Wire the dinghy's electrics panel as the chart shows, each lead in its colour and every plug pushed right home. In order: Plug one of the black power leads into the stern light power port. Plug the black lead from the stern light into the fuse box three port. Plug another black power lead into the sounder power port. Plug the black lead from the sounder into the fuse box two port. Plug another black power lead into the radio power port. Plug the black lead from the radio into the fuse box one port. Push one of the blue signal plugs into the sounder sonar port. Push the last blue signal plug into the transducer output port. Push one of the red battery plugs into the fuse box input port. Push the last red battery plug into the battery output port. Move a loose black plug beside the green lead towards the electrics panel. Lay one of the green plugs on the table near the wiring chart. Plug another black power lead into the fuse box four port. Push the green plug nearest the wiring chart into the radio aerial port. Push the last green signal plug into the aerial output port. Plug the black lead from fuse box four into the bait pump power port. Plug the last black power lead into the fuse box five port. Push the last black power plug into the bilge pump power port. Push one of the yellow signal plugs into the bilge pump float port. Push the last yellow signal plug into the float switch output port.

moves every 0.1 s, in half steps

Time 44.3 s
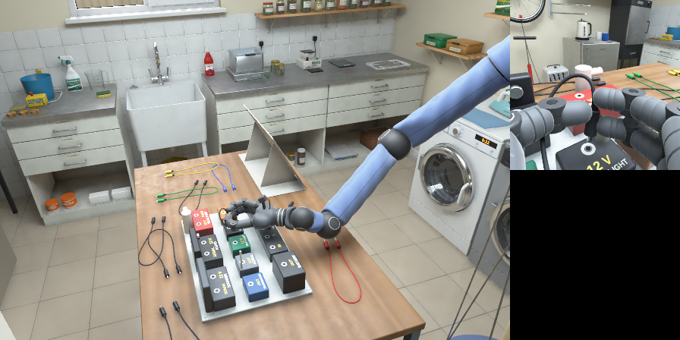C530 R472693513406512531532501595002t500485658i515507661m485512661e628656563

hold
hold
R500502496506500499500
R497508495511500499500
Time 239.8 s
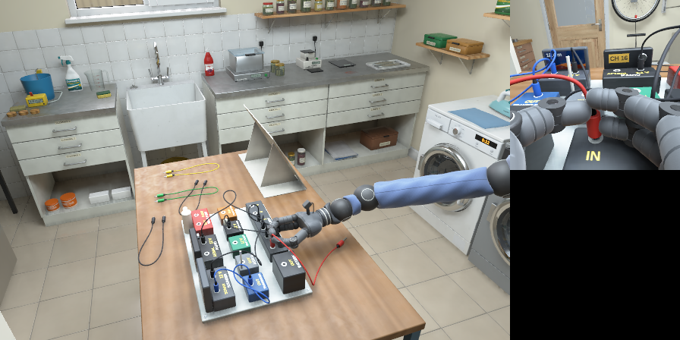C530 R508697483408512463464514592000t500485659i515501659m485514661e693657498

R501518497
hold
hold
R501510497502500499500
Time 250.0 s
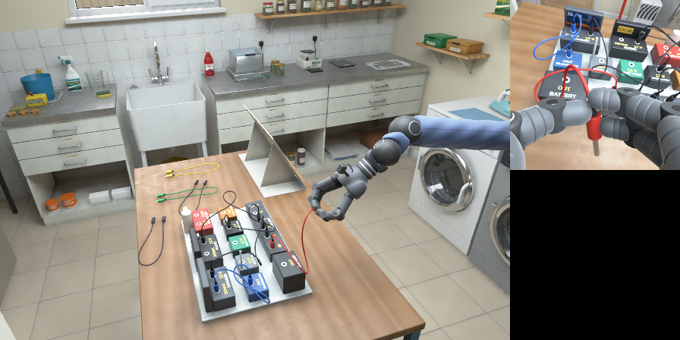C530 R539665474421559484473490596001t500485658i515502660m485515660e712633516

R433498437468514549500e530620385
R429506432467510550500e510632366
R430516434467508547500e491620368
R434528439470506544500e478606373
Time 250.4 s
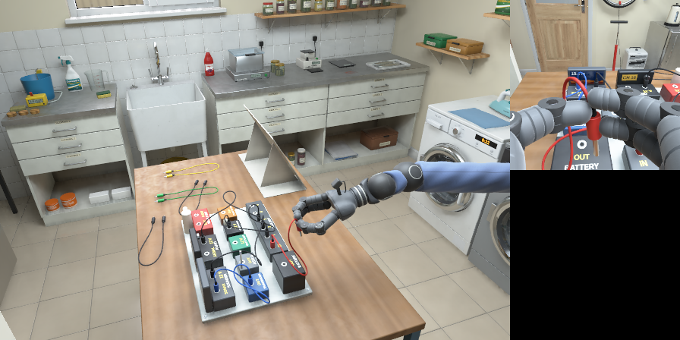C530 R523665461405525481482505598000t500485658i515502659m485515660e713657492

R451542455476504534500
R475554477487502520500
R490552489494502510500
R495544494t500512493i500491495m500489495
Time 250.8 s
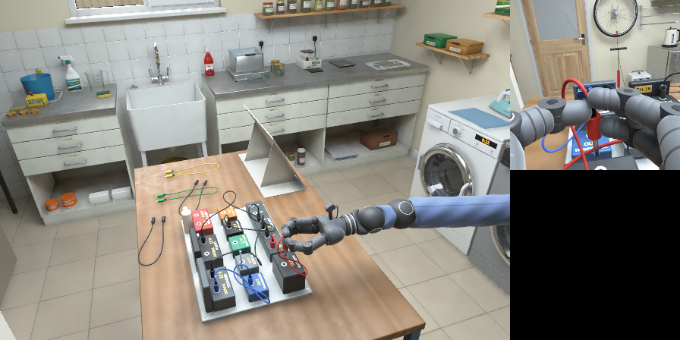C530 R516675455402507481482514597000t500485659i515502659m485514660e710670475

R496526495t500509496i500494497m500492497
Rt500507497i500496498m500493498
R503500496t500507496i500495497m500493497
hold
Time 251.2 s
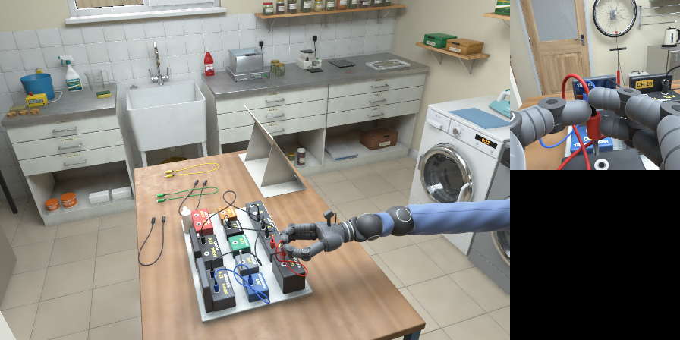C530 R515679455402506481482514597001t500485659i515503660m485515661e709671473

hold
R502496499
hold
R503496501
hold
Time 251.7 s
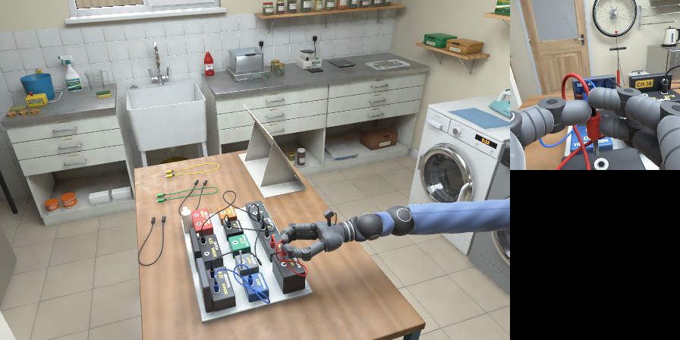C530 R515679455402507481482514597001t500485659i515503660m485515661e710671473

hold
R505502502501500497500
R507508505503500496500
R504510505
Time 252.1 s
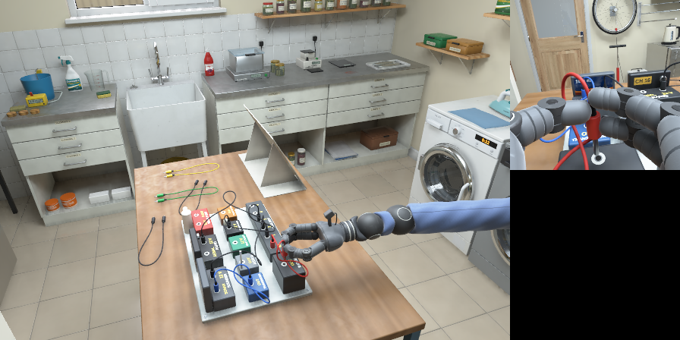C530 R516681456402508481482513598001t500485659i515503660m485515661e710671474

R501508502
R497506499
R499506498501500497500
R502508499
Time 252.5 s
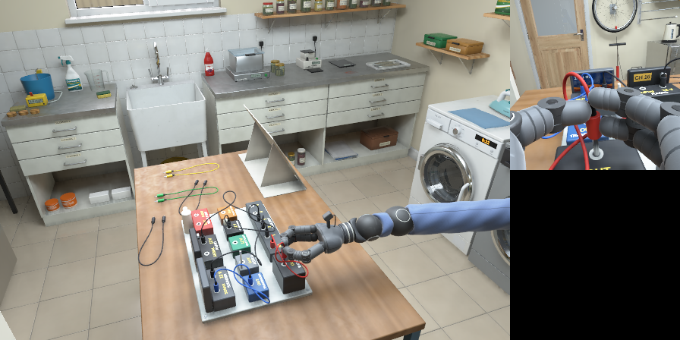C530 R515683456402509481482513598001t500485659i515503660m485515661e710671474

R502508499
R502508499
R502508499
hold
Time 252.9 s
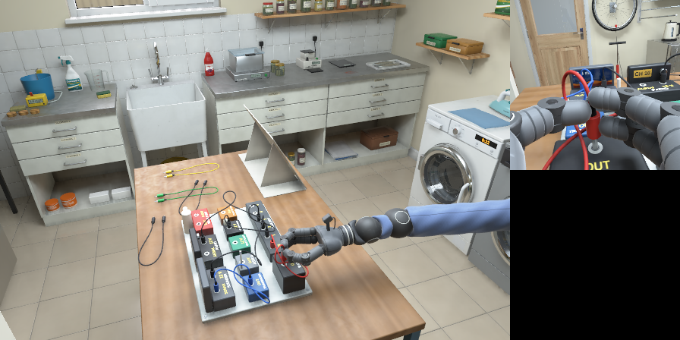C530 R515685456402510481482513598001t500485659i515503660m485514661e709671474

Rt500509495i500494496m500492496
Rt500510494i500492495m500491495
Rt500512493m500490495
R504498498t500514492i500490494m500488494
R504504498t500510494i500492495m500491496e498496510
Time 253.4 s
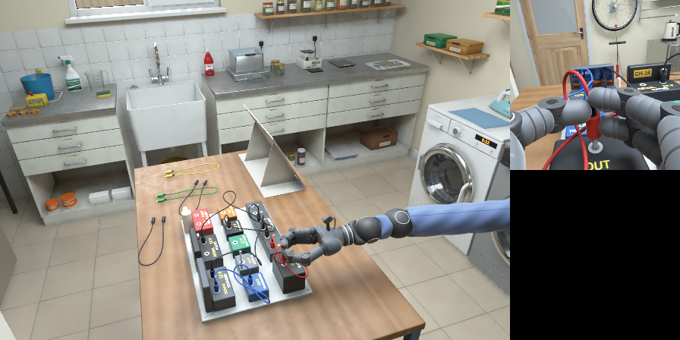C530 R515685456402510481482513598001t500485659i515503660m485514661e710671474

R504510498503500501500t500508495i500494496m500492496e497496508
R503514496504498500500t500509495i500493496m500491496e496498502
R502514499504500500500t500511493i500492495m500490495e497500499
R504516498503500501500t500512492i500491494m500489494
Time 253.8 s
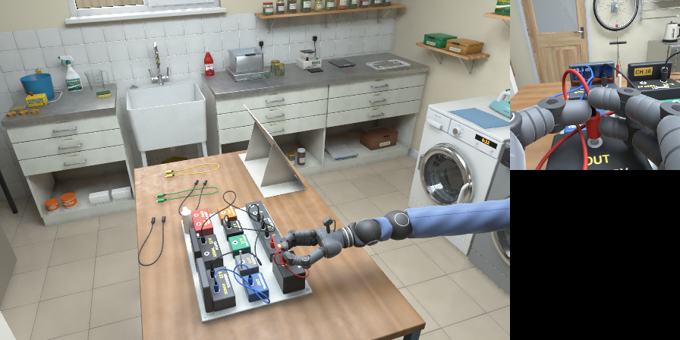C530 R515687456402509481482511598001t500485659i515503660m485514661e709671474

R504520498503500501500t500514492i500490494m500488494
R504522498504500498500t500515491i500489493
R504520498504500498500
R504516498m500487493
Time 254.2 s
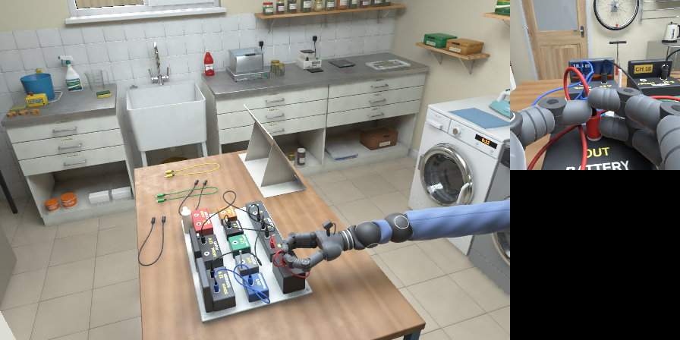C530 R516690456402510481482509598001t500485659i515502660m485514661e709671474

R504510498
hold
hold
R504504498t500513492i500492494m500488494
R504500498t500506495i500502497m500495496
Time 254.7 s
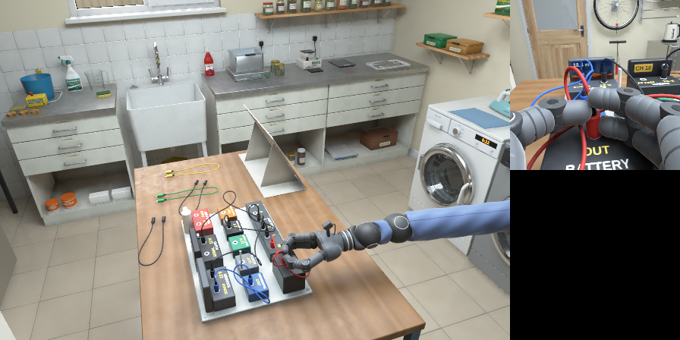C530 R516690456402510481482509598001t500485659i515503660m485514661e709671474

R504498498t500497498i500513499m500502498
R506496499t500494499i500516500m500505499
R521484501t500493500i500515501m500505500
R534466506501500502500i500509501m500504501
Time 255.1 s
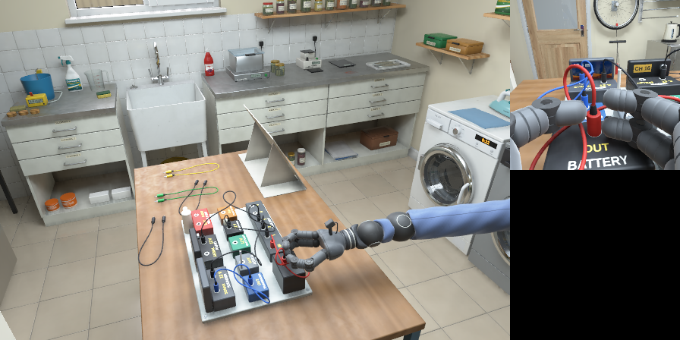C530 R518688456402510481482509598017t500479658i515519660m485519660e711670474

R539452507t500498500i500503500
R537446507
R527444505503494501500t500501500i500499500
R515446504509488500500
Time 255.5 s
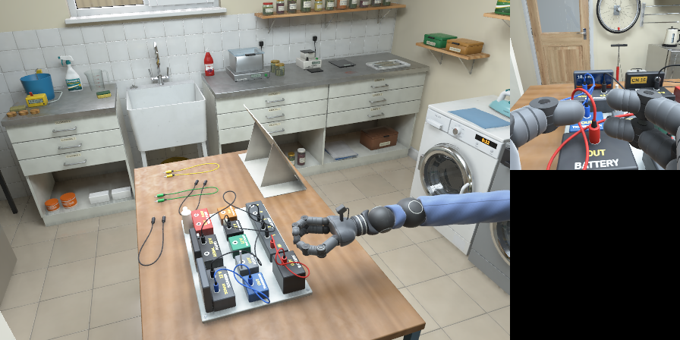C530 R525677458403510479479507598019t500479658i515520660m485520660e718666478

R506450504516476497500e483450579
R502452504522464494500e464428609
R496452502527458491500e444428608
R494452501530454488500e422444587
